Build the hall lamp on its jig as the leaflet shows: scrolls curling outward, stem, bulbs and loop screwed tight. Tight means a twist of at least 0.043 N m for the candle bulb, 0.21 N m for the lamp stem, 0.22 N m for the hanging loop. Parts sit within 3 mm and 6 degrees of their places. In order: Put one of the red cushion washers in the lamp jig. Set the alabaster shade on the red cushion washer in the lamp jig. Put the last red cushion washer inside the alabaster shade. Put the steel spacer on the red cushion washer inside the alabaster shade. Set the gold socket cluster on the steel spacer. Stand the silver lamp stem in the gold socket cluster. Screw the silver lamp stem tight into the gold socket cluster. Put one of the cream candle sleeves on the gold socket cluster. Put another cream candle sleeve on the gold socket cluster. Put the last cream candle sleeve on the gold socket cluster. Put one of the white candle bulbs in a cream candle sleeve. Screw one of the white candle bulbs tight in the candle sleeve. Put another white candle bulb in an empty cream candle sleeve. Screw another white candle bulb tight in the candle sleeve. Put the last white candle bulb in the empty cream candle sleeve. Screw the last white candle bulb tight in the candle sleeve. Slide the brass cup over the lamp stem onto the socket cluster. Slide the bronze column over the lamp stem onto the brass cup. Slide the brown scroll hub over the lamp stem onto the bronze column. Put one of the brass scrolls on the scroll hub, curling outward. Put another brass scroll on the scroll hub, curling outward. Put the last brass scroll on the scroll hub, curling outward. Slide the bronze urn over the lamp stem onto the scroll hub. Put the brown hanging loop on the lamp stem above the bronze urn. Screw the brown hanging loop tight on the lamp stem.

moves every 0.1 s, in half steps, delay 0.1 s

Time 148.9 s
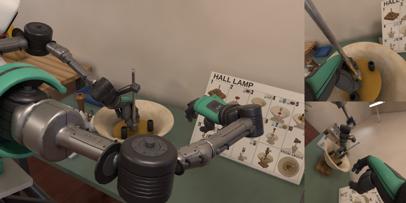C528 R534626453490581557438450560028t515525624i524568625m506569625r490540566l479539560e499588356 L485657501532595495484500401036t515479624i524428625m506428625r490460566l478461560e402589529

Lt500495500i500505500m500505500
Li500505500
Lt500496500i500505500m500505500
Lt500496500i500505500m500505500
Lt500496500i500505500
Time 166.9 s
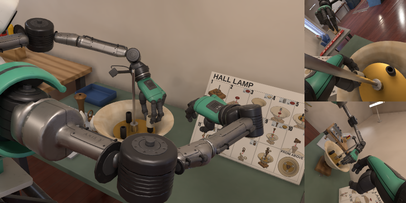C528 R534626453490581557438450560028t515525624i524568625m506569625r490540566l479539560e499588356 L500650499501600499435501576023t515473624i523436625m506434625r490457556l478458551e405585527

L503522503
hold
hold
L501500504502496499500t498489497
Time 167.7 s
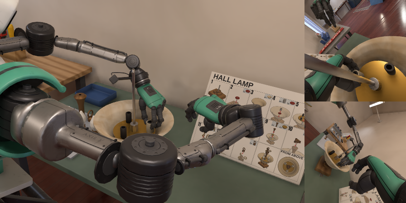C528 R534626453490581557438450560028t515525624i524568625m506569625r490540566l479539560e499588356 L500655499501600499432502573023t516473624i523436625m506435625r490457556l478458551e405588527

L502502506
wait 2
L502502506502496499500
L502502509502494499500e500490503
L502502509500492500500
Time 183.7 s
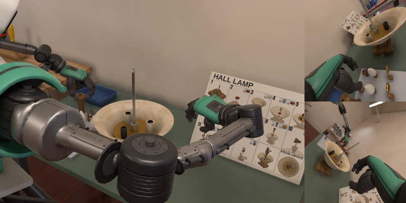C528 R534626453490581557438450560028t515525624i524568625m506569625r490540566l479539560e499588356 L430653545516599502402516493042t515481624i524425625m507424626r490460565l478461559e320586535

L411542559499502493500r500500501
L410546557501502494500
L407548557501500494500
L404550557501500494500
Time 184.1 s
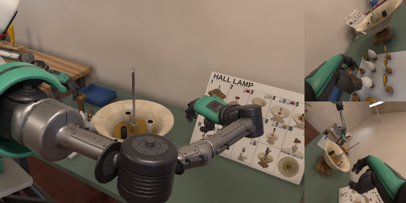C528 R534626453490581557438450560028t515525624i524568625m506569625r490540566l479539560e499588356 L411662557521598501403521494042t515481624i524425625m507424626r490460566l478461559e308588526

L407548557501502494500
L416542552502502496500e490508488
L428534545502500496500e495508491
L447526536e500506497
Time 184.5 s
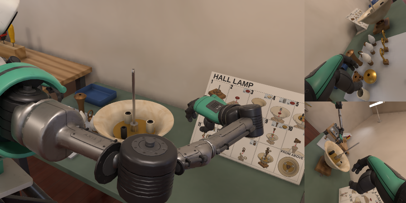C528 R534626453490581557438450560028t515525624i524568625m506569625r490540566l479539560e499588356 L392672569525597502403525494042t515481624i524425625m507424626r490460566l478461559e304588522

L466516525
L483510511
hold
L500500500
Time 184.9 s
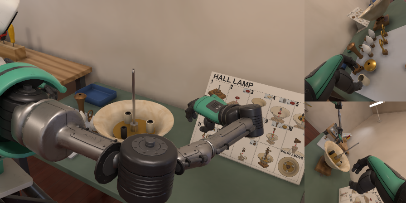C528 R534626453490581557438450560028t515525624i524568625m506569625r490540566l479539560e499588356 L386675574526597502404526494042t515481624i524425625m507424626r490460566l478461559e304589522

hold
L500502500t500501500
L499516498
L496530495
L498532494
L500522497
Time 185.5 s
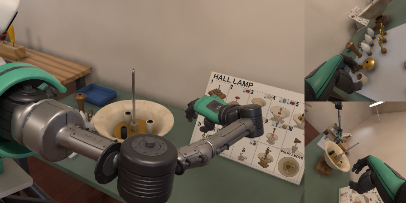C528 R534626453490581557438450560028t515525624i524568625m506569625r490540566l479539560e499588356 L385679573526597502404526494042t515482624i524425625m507424626r490460566l478461559e305590523

L499510498
L500500500500500500500
hold
L500500500
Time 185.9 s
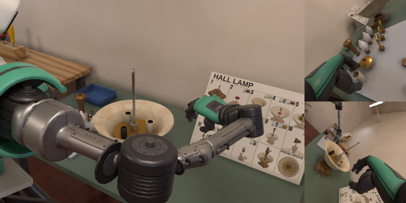C528 R534626453490581557438450560028t515525624i524568625m506569625r490540566l479539560e499588356 L385682573525597502404526494042t515482624i524425625m507424626r490460566l478461559e306590524

hold
hold
Lt500495500i500505500m500505500
Lm500506500
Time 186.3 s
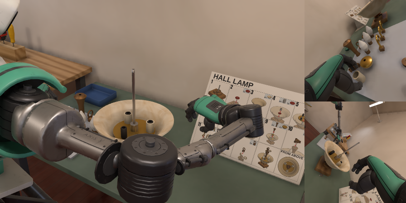C528 R534626453490581557438450560028t515525624i524568625m506569625r490540566l479539560e499588356 L385682573525597502403525494042t515482624i524425625m507424626r490460566l478461559e306590525

Lt500495500i500506500m500506500
Lt500496500i499506500m500506500
Lt500496500i500506500m500506500
Lt500496500i500506500m500506500
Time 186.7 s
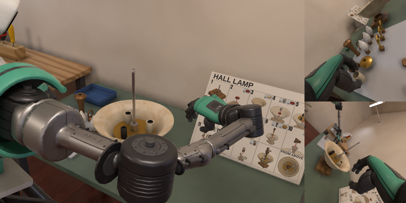C528 R534626453490581557438450560028t515525624i524568625m506569625r490540566l479539560e499588356 L385682573525597502403525494029t515476625i524433626m507432626r490460566l478461559e306590525

Lt499500500i500506500m500501500
Li500506500
Lt500495499i499502499m500504498
Lt501489498i499502499m500506498r500499498l501500498
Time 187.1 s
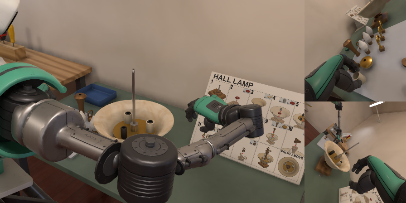C528 R534626453490581557438450560028t515525624i524568625m506569625r490540566l479539560e499588356 L385681573525597502403525494026t515477625i524438626m507434626r490460566l478461559e306590525

L502492499t502488497r500500497
L503476495t501489498i500503499l501499497
L514456489t501490498r500500497
L535438477r500500497l500500498
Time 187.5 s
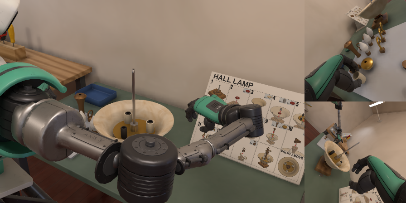C528 R534626454490581557438450560028t515525624i524568625m506569625r490540566l479539560e499588356 L386678572525597502403525494024t515475624i524437626m507435626r490460563l479460557e305590523

L556430465i499504499r500500497l500500498
L569430455
L575436447r500500497l500499498
L577444440
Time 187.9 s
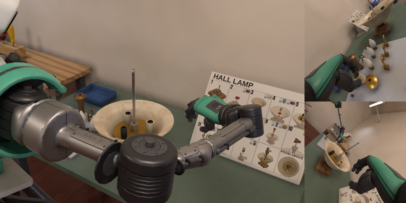C528 R534626453490581557438450560028t515525624i524568625m506569625r490540566l479539560e499588356 L398664564525597502403525494024t515475624i524437625m507435626r490460560l479460554e302589520

L578452434r500499498l500499498
L581456432
L585458431
L585458431r499499499l500499499
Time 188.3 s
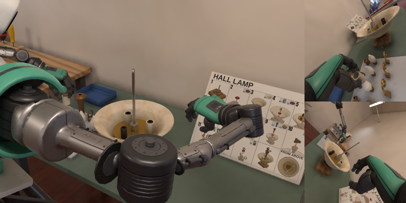C528 R534626453490581557438450560028t515525624i524568625m506569625r490540566l479539560e499588356 L415654550525597502403525494024t515475624i524437625m507435626r491459558l478459552e304587522

L583458428
L583456428
L584456426r500499499e567492548
L584456419499500498500
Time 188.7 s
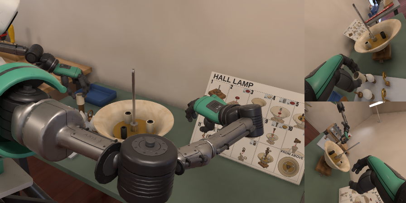C528 R534626453490581557438450560028t515525624i524568625m506569625r490540566l479539560e499588356 L434645534525597502403525494024t515475624i524437625m507435626r490458557l478458552e313588531

L581458416
L578464416
L580468417
L582474413
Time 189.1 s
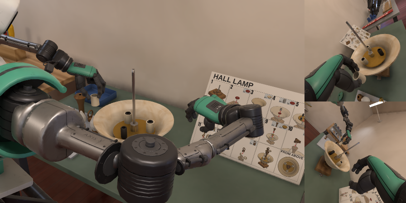C528 R534626453490581557438450560028t515525624i524568625m506569625r490540566l479539560e499588356 L451637517525597501403525494024t515475624i524437626m507435626r490458557l478458552e332586540

L581480409e630496518
L575486411t500489498m499506498r500499499l500500499
L568498419t501488497i499505498m499507497
L561516432t501487497
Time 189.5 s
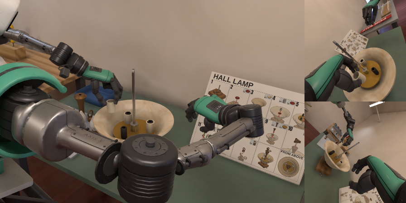C528 R534626453490581557438450560028t515525624i524568625m506569625r490540566l479539560e499588356 L468633498525597501403525494023t515474625i524437626m506435626r490457556l478458551e358586545

L549530450
L528536475e545516489
L511532491m500506498e516512495
hold
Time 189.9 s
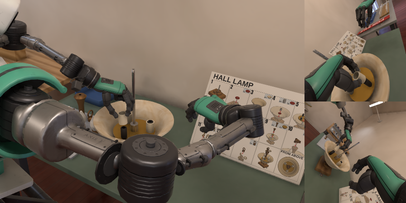C528 R535626453490581557438450560028t515525624i524568625m506569625r490540566l479539560e499588356 L477639489525597501403525494023t516474625i524437625m506435625r490457556l478458551e375590542

L499504498
hold
hold
L501500502501500502500
